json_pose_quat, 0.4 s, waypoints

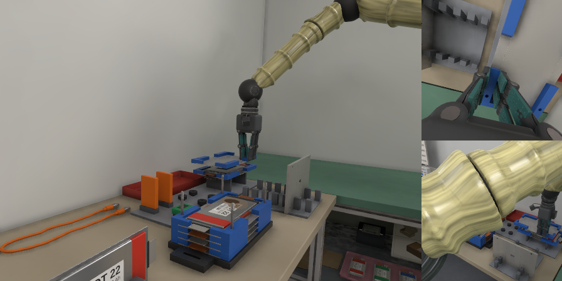R 741 -420 950, -1 1 -100, 96 -30 -1, 18. Base. Camera 596 612 1130, 27 -96 -13, -96 -27 3
{"arm": {"position": [0.741, -0.420, 0.950], "rotation": [0.004, -0.805, -0.594, 0.001], "gripper": 0.018}, "base": [0.000, 0.000, 0.000]}

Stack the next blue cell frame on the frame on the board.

{"arm": {"position": [0.742, -0.441, 0.926], "rotation": [0.002, -0.805, -0.593, -0.002], "gripper": 0.000}}
